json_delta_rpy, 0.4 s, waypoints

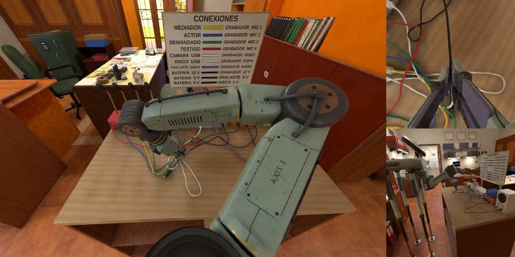R 574 38 86, 26 -43 -87, -86 -51 0, 3. Base. Head 0 41. Camera 240 0 503, 75 0 -66, 0 -100 0

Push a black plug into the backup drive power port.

{"arm": {"position": {"x": -1.0, "y": 1.9, "z": 3.5}, "rotation": {"roll": -2.3, "pitch": -2.0, "yaw": 1.8}, "grip": 0.00}}
